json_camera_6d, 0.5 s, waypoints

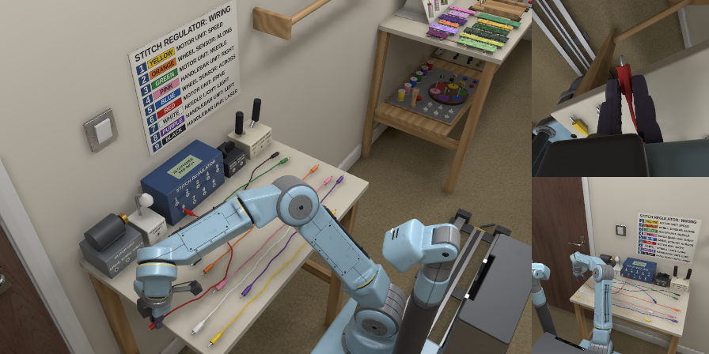R -255 341 1162, -13 80 59, -63 -52 58, 12. Base. Camera 1939, -1 -74 -67
{"arm": {"position": [-0.255, 0.341, 1.162], "rotation": [-0.769, 0.295, -0.566, -0.626, -0.525, 0.577], "gripper": 0.012}, "base": [0.000, 0.000, 0.000]}

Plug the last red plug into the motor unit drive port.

{"arm": {"position": [-0.301, 0.293, 1.196], "rotation": [-0.926, -0.187, -0.327, -0.125, -0.665, 0.736], "gripper": 0.000}, "base": [0.000, 0.000, 0.000]}
